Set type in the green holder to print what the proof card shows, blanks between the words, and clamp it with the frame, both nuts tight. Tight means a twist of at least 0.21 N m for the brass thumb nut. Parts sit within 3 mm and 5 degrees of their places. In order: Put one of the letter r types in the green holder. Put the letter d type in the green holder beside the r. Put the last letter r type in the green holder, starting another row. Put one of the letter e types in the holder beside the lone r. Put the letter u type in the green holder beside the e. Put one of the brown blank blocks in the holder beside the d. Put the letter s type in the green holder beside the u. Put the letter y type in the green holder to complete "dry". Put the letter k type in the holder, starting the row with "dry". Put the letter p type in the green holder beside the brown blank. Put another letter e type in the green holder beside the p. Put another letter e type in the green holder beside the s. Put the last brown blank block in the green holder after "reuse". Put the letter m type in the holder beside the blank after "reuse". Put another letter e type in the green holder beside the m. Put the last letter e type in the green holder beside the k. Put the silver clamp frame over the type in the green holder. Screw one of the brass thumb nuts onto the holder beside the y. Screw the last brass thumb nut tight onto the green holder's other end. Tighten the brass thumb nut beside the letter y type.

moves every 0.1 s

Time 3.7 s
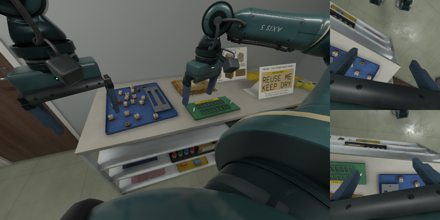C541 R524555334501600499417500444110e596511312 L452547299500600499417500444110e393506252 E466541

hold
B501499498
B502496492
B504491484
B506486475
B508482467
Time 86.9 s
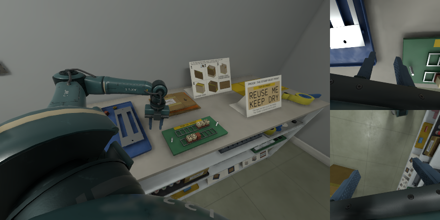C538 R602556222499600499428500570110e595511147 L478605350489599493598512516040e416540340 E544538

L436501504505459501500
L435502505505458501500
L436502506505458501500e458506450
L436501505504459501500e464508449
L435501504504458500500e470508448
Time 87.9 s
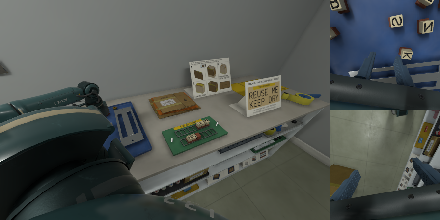C538 R602556222500600499428500570110e595511147 L414608354498600497493503600040e382546290 E544538

L445505505503465500500e497505481
L458509504502473500500
L475513502502485500500
L489512501501493501500
L497506500
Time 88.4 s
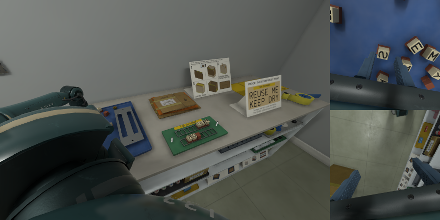C538 R602556222500600499428500570110e595511147 L396613356499600500453500588040e381547284 E544538

hold
hold
hold
L501503499500501499500
L502507497
L501512498
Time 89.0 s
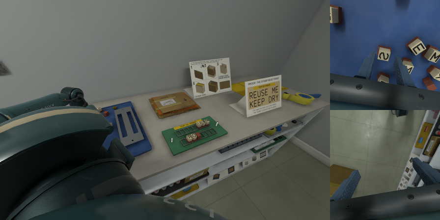C538 R602556222500600499428500570110e595511147 L396614356500600500454500589040e381548284 E544538

L500514500
L500513500
L500510500
L500506500e500503498
L500502500e500503498
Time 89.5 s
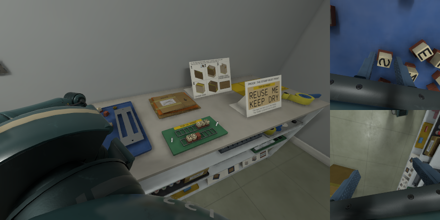C538 R602556222500600499428500570110e595511148 L396620355500600500454500589040e381549285 E544538

Le500501499
L500500500500500501471
L500500500
hold
hold
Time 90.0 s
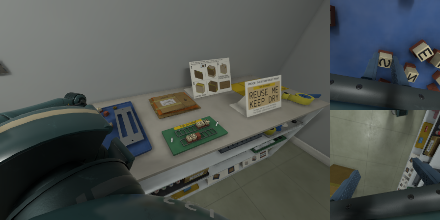C538 R602556222500600499428500570110e595511147 L396620355499600500454500589026e381549284 E544538

hold
hold
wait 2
L500491500
L501481500500501500500
L507468500500505500500e499495497
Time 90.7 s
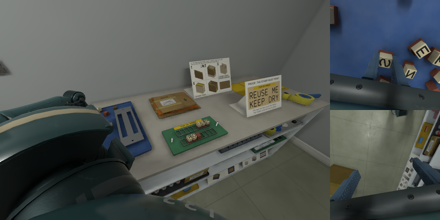C538 R602556222500600499428500570110e595511147 L396616355499600500454500589024e381548284 E544538

L517461501501512500500e499494498
L536468502502523500500e500494505
L553482503502534500500e502497515
L562493504503540501500e504498523
L565498505503542501500e506498530
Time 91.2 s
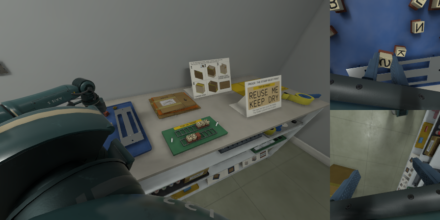C538 R602556222500600499428500570110e595511147 L416604356499600504499496600024e381546289 E544538

L566500504503543501500e509496536
L565500504503543500500e512498538
L565500504503542500500
L565499504504541501500
L565500503504541502500
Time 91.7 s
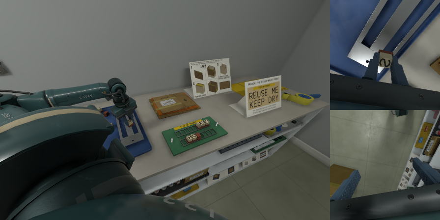C538 R602557222500600499428500570110e595511147 L450604359502600510570492571024e389543310 E544538

L565499503504542502500
L564498504504542503500
L563497504504542503500
L563498504504541503500
L565500503505542503500
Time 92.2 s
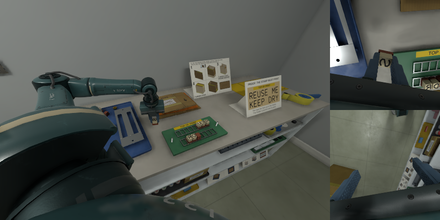C538 R602557222500600499428500570110e595511147 L484603361505599514600494501024e410540335 E544538

L566500503506542504500
Re499500500 L566499504506541504500e558493529
L566499504506541504500e558491523
L565499503506541504500
L559500501506538504500
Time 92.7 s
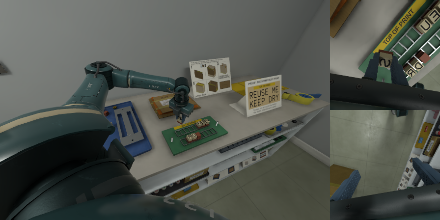C538 R602556222500600499428500570110e595511147 L516602363509598518577504437024e441536349 E544538

L552501502505533503500
L537504502504523502500
L522505502502514501500
L510504501501507500500
L504503501
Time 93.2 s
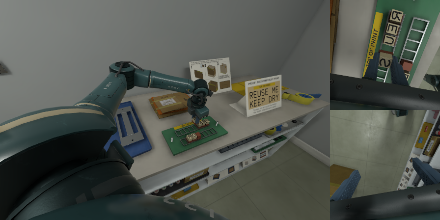C538 R602556222500600499428500570110e595511147 L537604364513597519541512410024e457536351 E544538

hold
hold
hold
L500507500
L501514501
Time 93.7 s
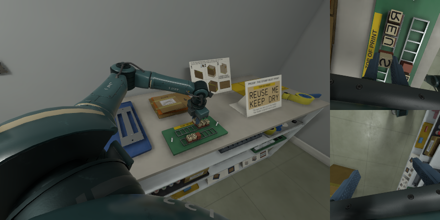C538 R602556222500600499428500570110e595511148 L538606364513597519541512410024e457537351 E544538

L501517502
L501516502
L502513501
L502509500
L502506500
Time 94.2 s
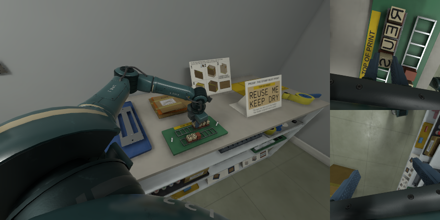C538 R602556222500600499428500570110e595511148 L538613365513597519541512410024e459540351 E544538

L500506500
L498504498
L497502496500500501500
L499502498494500504500
L500505500488501508500
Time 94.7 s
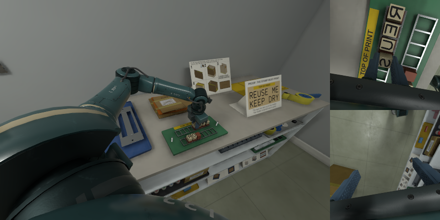C538 R602556222500600499428500570110e595511148 L539614365510598514541509409024e460541351 E544538

L500507502486501510500
L500508503488500509500
L500504502492500505500
hold
hold
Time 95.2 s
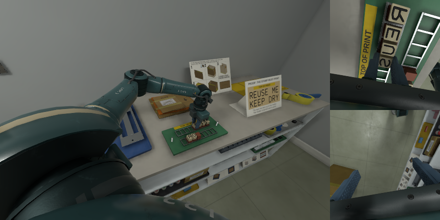C538 R602556222500600499428500570110e595511148 L539616365501600500539500408024e468543351 E544538

L499503501500500500516
hold
hold
hold
hold
hold
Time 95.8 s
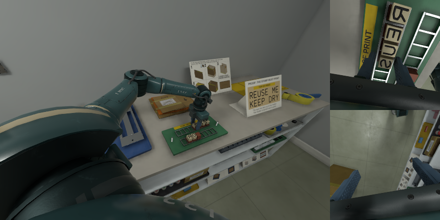C538 R602556222500600499428500570110e595511148 L539617366501600500539500408040e467543351 E544538

L500498500
L500491500
L498483500500499500500e498488501
L486475503500492500500
L470473505500484500500
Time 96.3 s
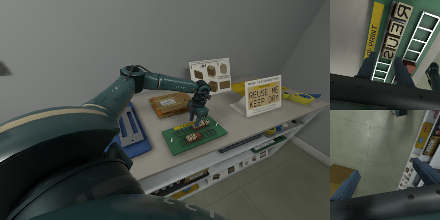C538 R602556222500600499428500570110e595511148 L536611366501600500543500410040e464540351 E544538

L452481508500475500500
L441493510500469500500
L437500511500466501500
L437501510499465501500
L438500510499465500500
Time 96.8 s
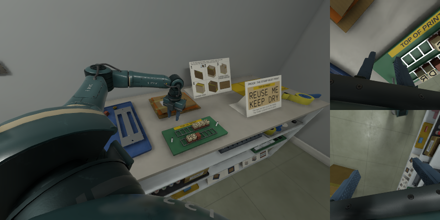C538 R602556222499600499428500570110e595511147 L503606371500600501588500452040e436538348 E544538

L437500511500465500500
L437500511500465501500
L437501511499465501500
L436501511499466500500
L436501510500466500500
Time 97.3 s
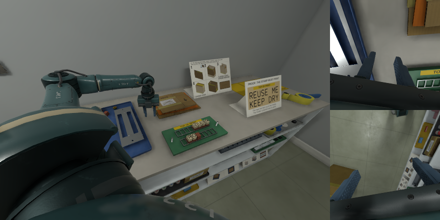C538 R602556222499600499428500570110e595511147 L469606377501600500599499514040e411540336 E544538

L437501509500465501500
L437501510500465501500
L436502511500466500500e476504473
L435502511500466500500e480506474
L436501511500466501500e484506479
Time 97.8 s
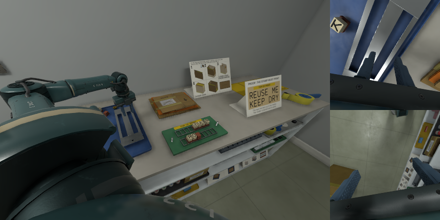C538 R602556222499600499428500570110e595511147 L439607381500600500575500566040e396541321 E544538

L436501512500465501500
L437502510500465500500
L436501510500466500500
L436500512500465501500
L439500513500466501500e502502503
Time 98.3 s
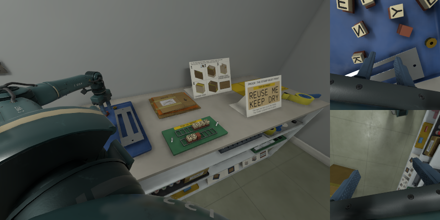C538 R602556222500600499428500570110e595511148 L405607387500600500520500598040e391542315 E544538

L443503512500468501500e504502506
L449507511500472501500e508501510
L465512508500481501500
L485514506501491500500
L496511503
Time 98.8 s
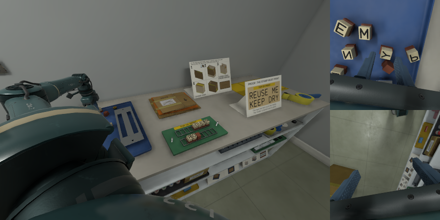C538 R602556222500600499428500570110e595511147 L384612391500600500478500598040e395543320 E544538

L499504501
L500500500500500501500
hold
hold
L501505501
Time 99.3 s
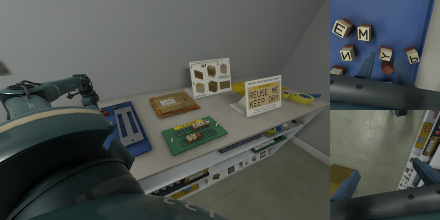C538 R602556222500600499428500570110e595511147 L384613392499600500478500597040e395543320 E544538

L501509502500501500500
L501513502
L501514501
L500513500
L500510500
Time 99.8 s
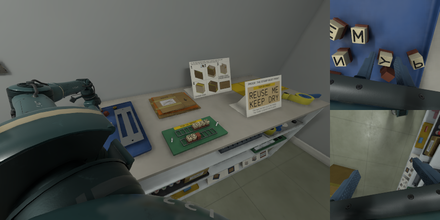C538 R602556222500600499428500570110e595511147 L384619392499600500478500598040e397543322 E544538

hold
hold
L500500500
L500500500500500500471
hold
hold
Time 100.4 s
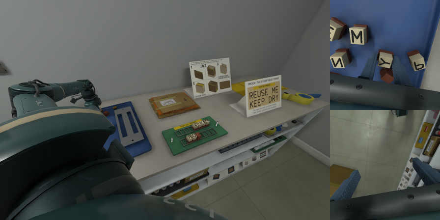C538 R602556222500600499428500570110e595511147 L384620392499600500479500598032e397543323 E544538

hold
hold
hold
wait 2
L501492500
L502482499500501500500
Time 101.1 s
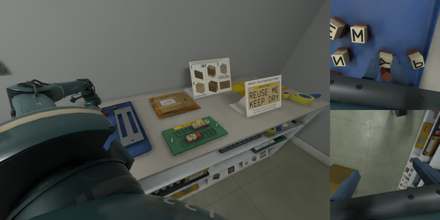C538 R602556222500600499428500570110e595511147 L385618392499600500479500598024e397543322 E544538

L509469496501505500500
L519461492501512500500
L536468486502523500500e484503475
L551483481502532500500e487505478
L559494478502536500500e490505481
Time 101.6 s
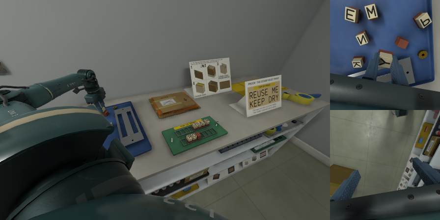C538 R602556222500600499428500570110e595511148 L401604386499600504516496599024e390544312 E544538

L563500476503538500500
L563502476503539500500
L563500476503539500500
L562498475502539501500e502500504
L562497474502539501500e504501508
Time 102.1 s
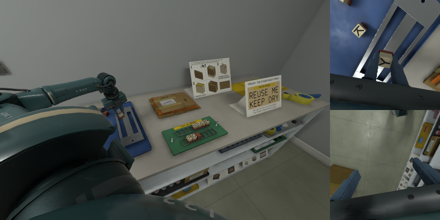C538 R602556222500600499428500570110e595511148 L430604374501600509571493570024e388543308 E544538

L564498473503540501500e507501513
L564500474503538501500
L564500475503539502500
L562499475504539503500
L561499475504538503500
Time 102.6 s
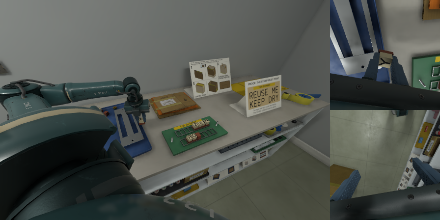C538 R602556222500600499428500570110e595511147 L466603360505599514600495499024e395541320 E544538

L560500475504537503500
L561502475505538503500
L560502475505538503500
Re500500500 L560501475505537504500e552495537
L560499476506537504500e558492534
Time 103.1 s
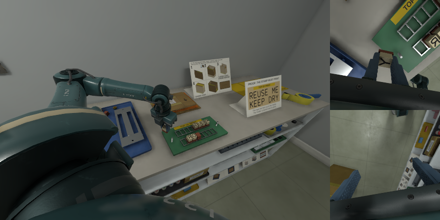C538 R602556222500600499428500570110e595511147 L498603347509598518576505435024e417539340 E544538

L556499479505535503500e556494527
L550501480504531503500
L536504485503522502500
L523505491502514501500
L511505497501507500500
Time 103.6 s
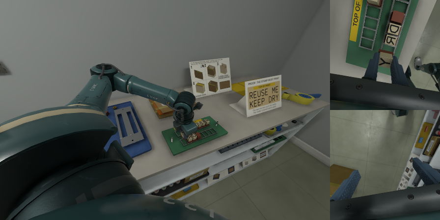C538 R602556222500600499428500570110e595511148 L518604340512597519541513410024e441538350 E544538

hold
hold
hold
L500507501
L500514501
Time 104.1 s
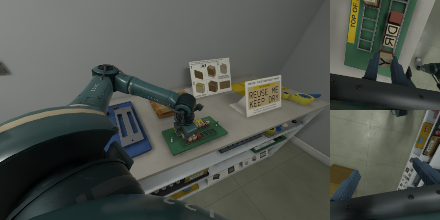C538 R602556222500600499428500570110e595511148 L519607340513597520541513410024e442538350 E544538

L501517501
L502516501
L502512501
L501508501
L501506501
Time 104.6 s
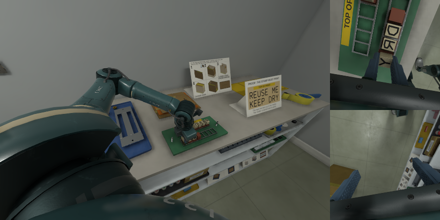C538 R602556222500600499428500570110e595511147 L519613340513597520541513410024e443541350 E544538

L501506500
L499503497
L498501495499500500500
L498503497494500504500
L500505500488500508500
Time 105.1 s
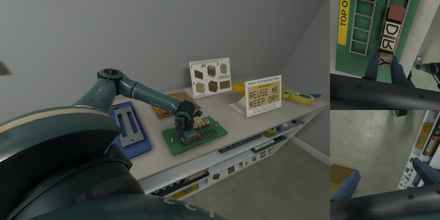C538 R602556222500600499428500570110e595511147 L519615340510598514540509409024e444542350 E544538

L501507501486501509500e514498502
L501507501488501508500
L501504500493500505500
hold
L500502500499500500500
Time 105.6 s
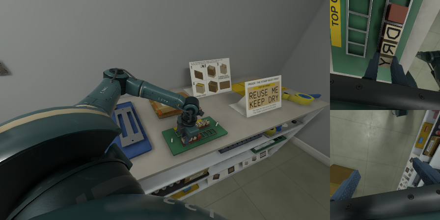C538 R602556222500600499428500570110e595511148 L520617340500600501539501408024e449542351 E544538

hold
hold
L500502499500500500516
hold
hold
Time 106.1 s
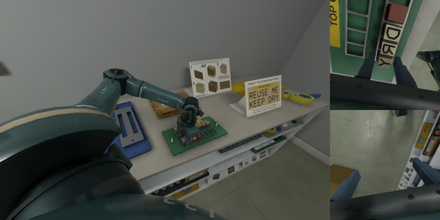C538 R602556222499600499428500570110e595511147 L520617340500600500539500408040e449542351 E544538

L500500500
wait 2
L500499500
L500492500
L499483500500499500500
L490475503501493501500
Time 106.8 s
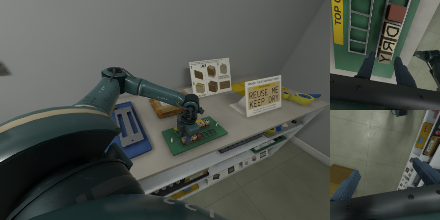C538 R602556222500600499428500570110e595511147 L519613340500600500541500409040e448541351 E544538

L479472507501484501500
L464481511501472502500
L451494514502463503500
L445502515502458504500
L445503514502457504500
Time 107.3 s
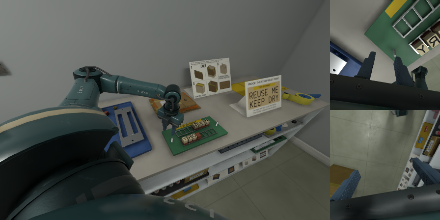C538 R602556222499600499428500570110e595511147 L499606346496600502581505441040e428539346 E544538

L446502514502458504500
L446501516502458504500
L446501516503458504500
L445502516504457504500
L445502515505458504500
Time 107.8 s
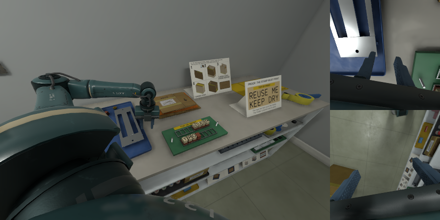C538 R602556222499600499428500570110e595511147 L467607354488599501596512524040e406540332 E544538

L444502515505457504500e471503470
L444501515505458504500e474505470
L443499516506458505500e477505470
L444499515507459505500e481503473
L445500514507459505500e484504475
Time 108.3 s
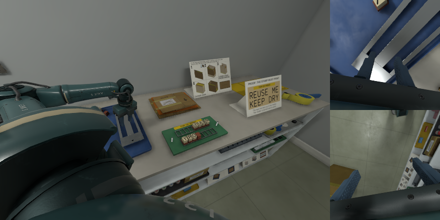C538 R602556222500600499428500570110e595511147 L441607361481598499557512581040e393542317 E544538

L445501514508458505500
L447502514508459505500
L452505513507463505500
L460507511505470504500
L473511508503480503500
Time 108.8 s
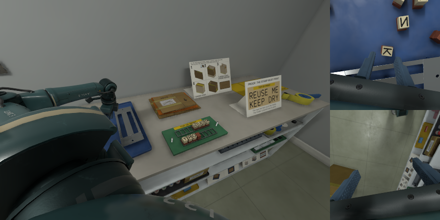C538 R602556222500600499428500570110e595511147 L414610368475597495487501599040e388543309 E544538

L485513504502489501500
L495509501
hold
hold
hold
L501504500
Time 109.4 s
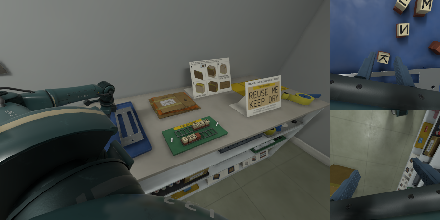C538 R602556222500600499428500570110e595511147 L411613368475597495481500598040e388542309 E544538

L502508500500500501500
L502511500e502504503
L502513500
L501512500
L500510500
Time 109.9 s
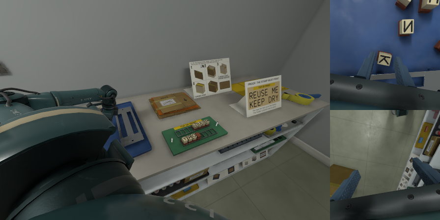C538 R602556222500600499428500570110e595511147 L412618368474596495481500598040e389543311 E544538

L500505500
hold
hold
L500500500501500500471
hold
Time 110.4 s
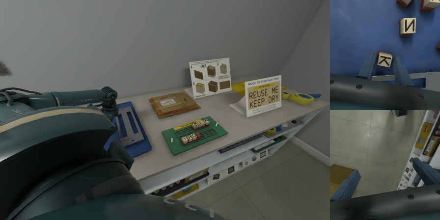C538 R602556222500600499428500570110e595511147 L412620368474596496481499598032e389543311 E544538

hold
hold
hold
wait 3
L500492499
L501482499499501500500
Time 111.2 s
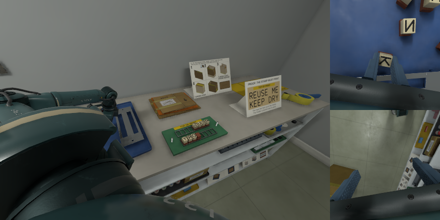C538 R602556222500600499428500570110e595511147 L412619368474596496481499598024e389543310 E544538

L507470499499505500500
L517464499499510499500
L535470498497519498500
L552481498496528498500e511499520
L562492498495533498500e516500527
